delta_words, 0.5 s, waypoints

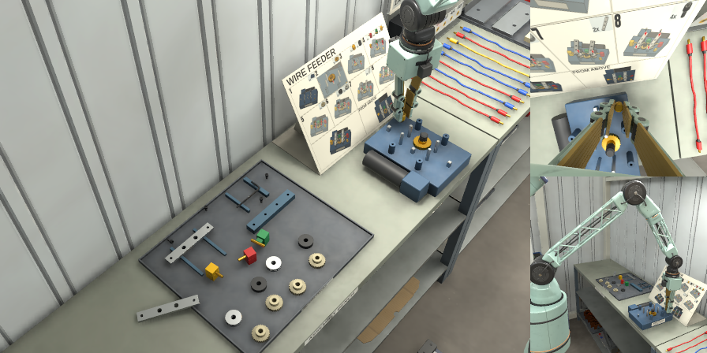R 370 1234 1306, 0 100 0, 88 0 47, 21. Base. Camera 2099, -2 76 65, 100 3 0

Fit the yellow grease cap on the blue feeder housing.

R down 8 tipaway 0 close 21 B500500500
